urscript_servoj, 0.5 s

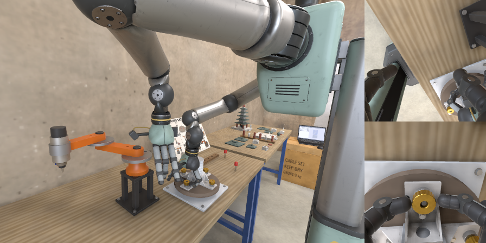R joints 56 -3 -93 78 -74 -38 158, 397 116 66, 10 6 -99, 99 11 11, 30, tips 0 -25 128, 23 82 144, 0 22 130, -23 81 143. L joints 100 73 -117 135 -76 -10 -60, 343 329 240, 0 0 -100, 87 -50 0, 72, tips 0 46 145, 23 -100 131, 0 -44 146, -23 -100 131. Torso joints 881. Base. Camera -37 695 496, 62 -76 -19, -77 -64 4
servoj([0.9736, -0.0477, -1.6289, 1.3532, -1.2939, -0.6600, 2.7596]) # right
rq_move(195) # right
set_thumb([0.000, -0.025, 0.128]) # right
set_index([0.023, 0.082, 0.144]) # right
set_middle([0.000, 0.022, 0.130]) # right
set_ring([-0.023, 0.081, 0.143]) # right
servoj([1.7485, 1.2696, -2.0366, 2.3511, -1.3208, -0.1669, -1.0470]) # left
rq_move(109) # left
set_thumb([0.000, 0.046, 0.145]) # left
set_index([0.023, -0.100, 0.131]) # left
set_middle([0.000, -0.044, 0.146]) # left
set_ring([-0.023, -0.100, 0.131]) # left
set_torso([0.881])
set_base([0.000, 0.000, 0.0000])

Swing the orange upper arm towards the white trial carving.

servoj([1.0191, -0.0295, -1.6610, 1.3910, -1.2661, -0.5870, 2.4856]) # right
rq_move(176) # right
set_thumb([0.000, -0.030, 0.129]) # right
set_index([0.023, 0.102, 0.130]) # right
set_middle([0.000, 0.028, 0.131]) # right
set_ring([-0.023, 0.102, 0.130]) # right
servoj([1.7844, 1.1484, -1.9823, 2.1781, -1.3454, -0.0503, -0.5566]) # left
rq_move(110) # left
set_index([0.023, -0.104, 0.128]) # left
set_ring([-0.023, -0.103, 0.129]) # left
set_torso([0.882])
set_base([0.000, 0.000, -0.0001])
